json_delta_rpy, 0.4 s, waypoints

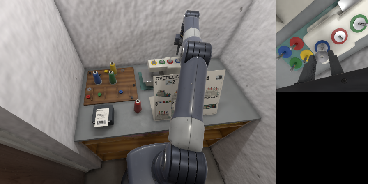R 696 -223 248, -1 0 -100, 33 94 0, 29. Base. Head -7 54. Camera 15 143 818, 58 -7 -81, -13 -99 0

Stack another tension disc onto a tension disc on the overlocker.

{"arm": {"position": {"x": 2.9, "y": -0.7, "z": -6.3}, "rotation": {"roll": 0.1, "pitch": -0.4, "yaw": 0.4}, "grip": 0.00}, "head": {"pan": 0.0, "tilt": -0.1}}
